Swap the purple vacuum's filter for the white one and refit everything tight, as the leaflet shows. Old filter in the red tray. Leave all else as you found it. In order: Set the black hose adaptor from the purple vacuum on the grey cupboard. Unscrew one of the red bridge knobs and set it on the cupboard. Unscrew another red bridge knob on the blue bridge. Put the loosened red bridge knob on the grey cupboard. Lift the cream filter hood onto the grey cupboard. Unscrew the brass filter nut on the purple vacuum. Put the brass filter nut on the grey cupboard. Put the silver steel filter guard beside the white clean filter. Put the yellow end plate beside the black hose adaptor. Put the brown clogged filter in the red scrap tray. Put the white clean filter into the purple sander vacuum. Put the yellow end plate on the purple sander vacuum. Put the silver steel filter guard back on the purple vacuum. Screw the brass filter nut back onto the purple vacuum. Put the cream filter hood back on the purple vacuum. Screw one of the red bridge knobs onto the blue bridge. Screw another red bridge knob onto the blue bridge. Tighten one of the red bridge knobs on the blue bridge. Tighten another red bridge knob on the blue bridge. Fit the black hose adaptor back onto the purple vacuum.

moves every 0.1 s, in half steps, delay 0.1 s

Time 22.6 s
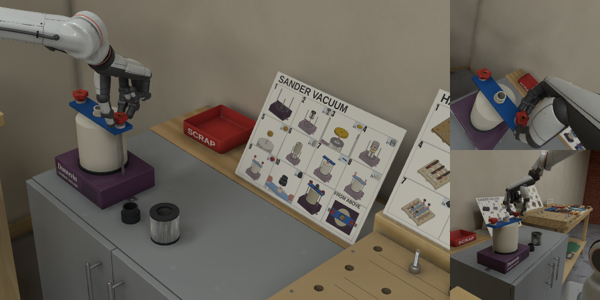C531 R440714653500600500551500586035t521534677i534589678m509591678r486557594l470555584e327639605

Rt501509498r500500496l501501496
R500484498r500500496l501501497
R500468498500502500500t500507499i499494499r500500496l501501497
R513462492500506500500t500506499r500501496l500501497
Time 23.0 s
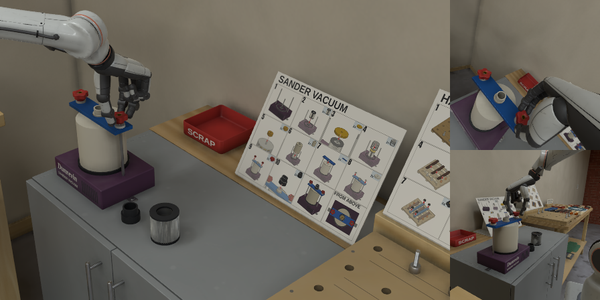C531 R440713653500600500551500586032t522536676i534588678m509591678r486557588l470557579e327639605

R531466482500510500500m499497499r499501496l500500497
R556488471500514500500i499496499r499501496l500501497
R576514462500518500500t501506499l500501497
R587534455500520500500r500502498
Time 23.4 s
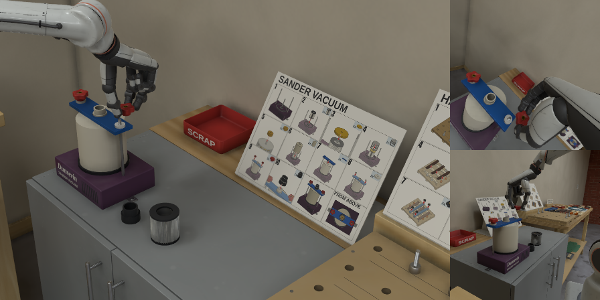C531 R446707649500600500557500582033t521535676i534588678m509590678r486558583l470558575e330639605

R589544453500522500500
R587552455500524498500
R584556457498522498500
R582560456498522498500l500500501
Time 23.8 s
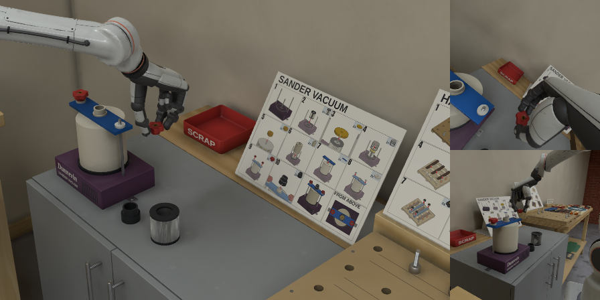C531 R465715640499600501569500572033t521535676i534588678m508590678r486559581l469559573e345641606

R580560458499522496500m500498499
R578560458499522496500r499501501
R578564458499522496500
R578566458501522496500
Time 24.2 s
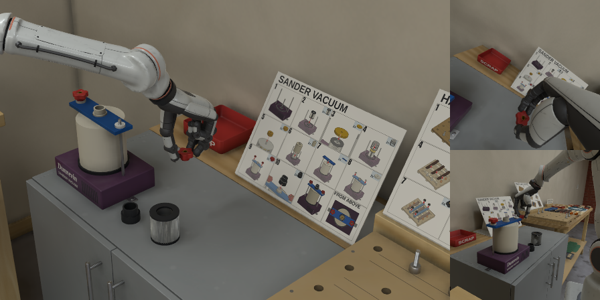C531 R484728631498600500580501560033t521535676i534588678m508590677r486560582l469559574e360646605

R576566462501522496500
R574570461499522496500
R571570463499520496500
R569574463498520498500
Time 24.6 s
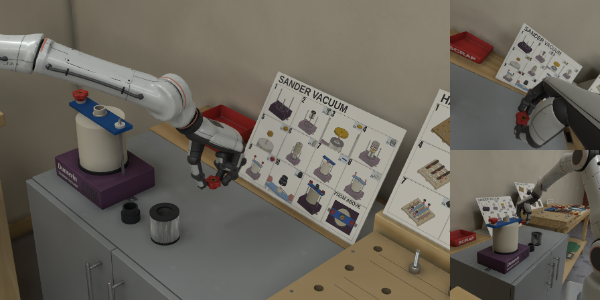C531 R501743623499600500588501547033t521535676i534588678m508590677r485560582l469559574e375654604

R567576465498520498500
R554568471499518496500
R541558479499514496500
R524544487499508496500
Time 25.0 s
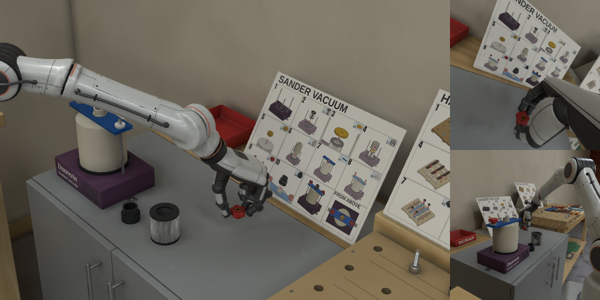C531 R516760615498600500594502533033t521535676i534588678m508590677r485560582l469559574e390667602

R511534493499506496500
R504522499
R500516500
R498510500
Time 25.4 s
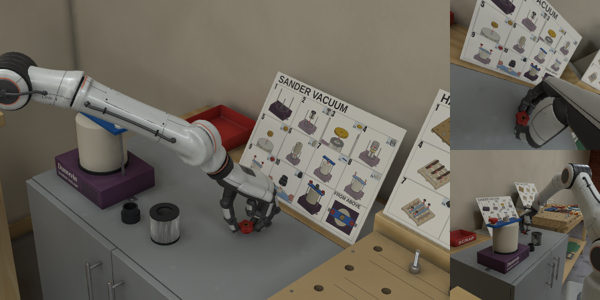C531 R519767613500600500596500529033t521535676i534588678m508590677r485560582l469559574e392669602

R496508499
Rt500506499m500499500
hold
hold
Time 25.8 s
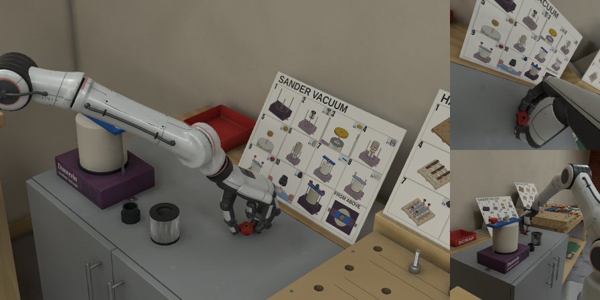C531 R519768613500600500596500529033t521535676i534588678m509591678r485560582l469559574e392669602

R498508502t500503500i500498499
Rt500501500i500499500m500499500
R496506499t500499500i500501500m500501500
R496500499t500499500i500503501m500502500
R496498499t500498500i500504500m500503500
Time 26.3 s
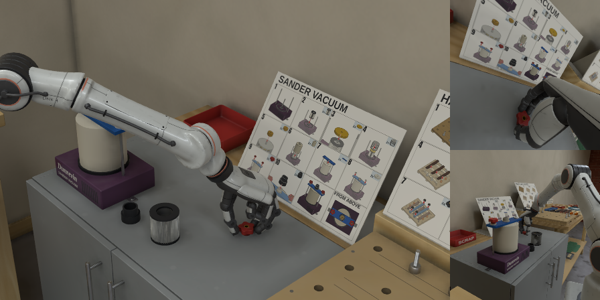C531 R519768613500600500596500529035t521533677i534587678m509591678r485560582l469559574e392669602

R498494500t500498500i500504500m500503500
R498480502t501494500i500511500m500508500r500499503l500499502
R496460503t501497500i500512500r500498506l500500504
R487440508500498500500t501500500i500509500r500500505l501498507
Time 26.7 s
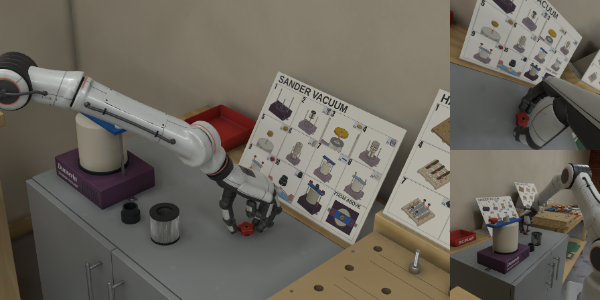C531 R519766613500600500596500529046t521529677i534596678m509598678r485559584l469558576e392669602

R474428517t500503500i500503500m500502500r500501505l501499504
R456422528500496500500r500500503l500500502
R440422539r500500503l500500502
R432424543500496500500r500499502
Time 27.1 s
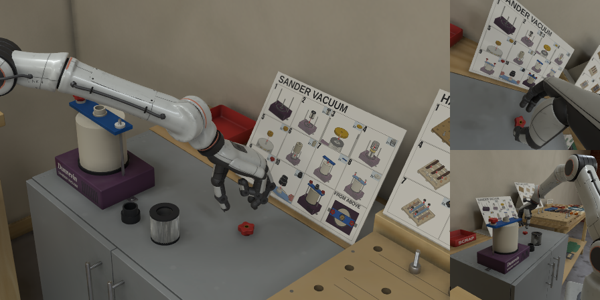C531 R512751618501600500595499531049t521531677i534602678m509601678r486559590l469557581e384662603

R429430547500494502500r500499502
R427438549l501499501
R425440551500496502500r500499502l501499501
R420440552500494502500l501499501
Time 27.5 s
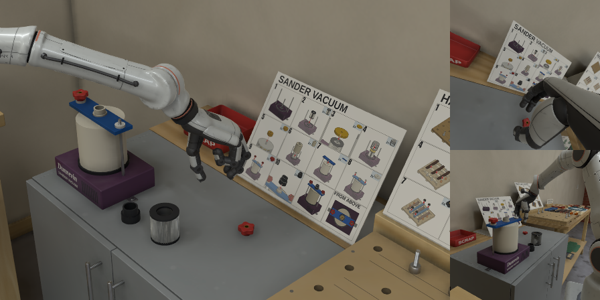C531 R497737628501600500594499534048t521532677i534601678m509601678r486558592l469556583e369650606

R420442552502494502500l501499501
R422446552501494504500
R420448554499494504500
R420448554500494502500
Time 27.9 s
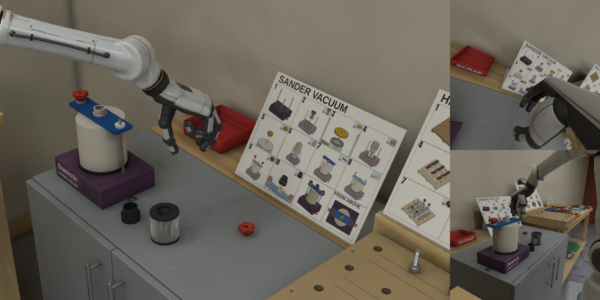C531 R480725639501600500593499538048t521532677i534601678m509601678r486557594l470555584e352643608

R418450554500494502500
R418452554
R418454556501494504500
R416454557501494504500
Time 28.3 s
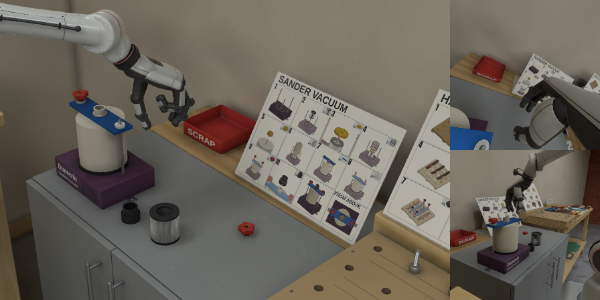C531 R463714650501600500591499541048t521532677i534601678m509601678r486557594l470555584e337640607

R418458556500494502500
R418462556500494502500
R416462557500494502500
R413466559499494504500
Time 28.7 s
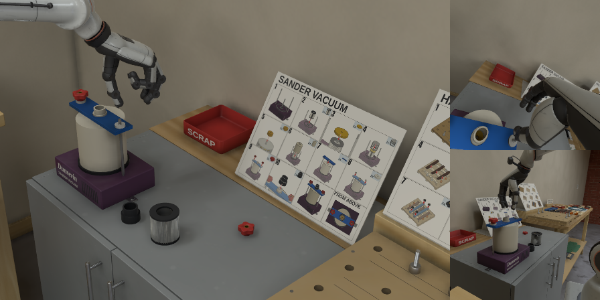C531 R445706662501600500590499544048t521532677i534601678m509601678r486557594l470555584e323639604

R413470559501494504500
R413476559502494502500
R413482559502494502500
R413498559500494502500
